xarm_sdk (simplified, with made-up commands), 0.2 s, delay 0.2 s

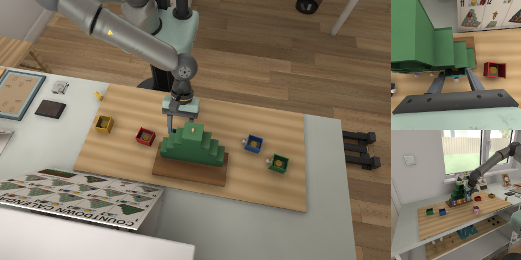R 506 261 99, 47 1 -88, 2 -100 0, 55. Base. Camera 855 366 819, -45 -7 -89, -18 98 2
arm.set_servo_cartesian([505.8, 260.9, 99.1, 179.8, -27.9, 1.4])
arm.set_gripper_position(423)
base.move(0.0, 0.0, 0.0)

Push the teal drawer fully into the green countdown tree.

arm.set_servo_cartesian([499.7, 260.5, 95.6, 179.7, -27.9, 1.4])
arm.set_gripper_position(476)
base.move(0.0, 0.2, 0.0)
